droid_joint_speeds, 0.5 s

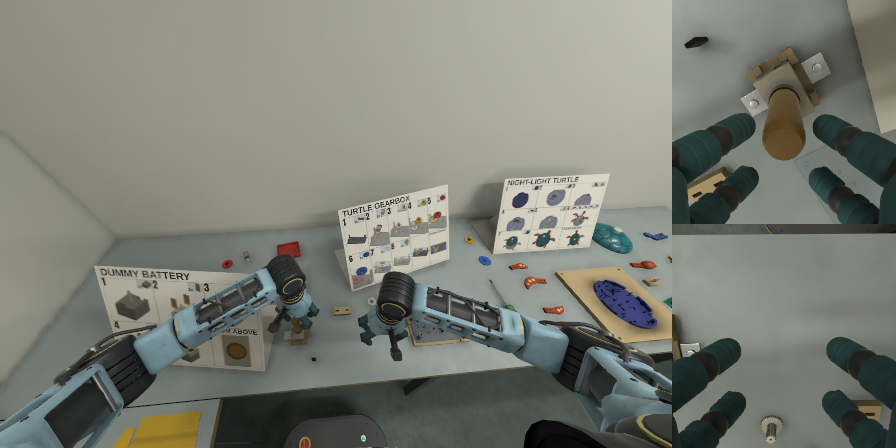R joints 29 44 -65 120 44 -90 -25, 333 -141 109, 0 0 -100, -1 100 0, 48, tips 19 -32 130, 19 32 131, -19 32 131, -19 -32 131. L joints 36 27 -65 100 44 -92 -60, 399 79 102, 0 -1 -100, 51 86 0, 32, tips 18 24 131, 19 -24 131, -19 -24 131, -19 24 131. Torso joints 841. Base. Camera 134 -7 742, 70 -5 -72, -8 -100 0

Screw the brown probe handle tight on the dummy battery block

[0.00, 0.00, 0.00, 0.00, 0.00, 0.00, 0.00, 0.56, 0.000, 0.000, 0.000, 0.000, 0.000, 0.000, 0.000, 0.000, 0.000, 0.000, 0.000, 0.000, -0.38, -0.10, 0.46, 0.08, -0.32, -0.21, 1.81, 0.71, 0.000, 0.000, 0.000, 0.000, 0.000, 0.000, 0.000, 0.000, 0.000, 0.000, 0.000, 0.000, 0.000, 0.000, 0.000, 0.000]
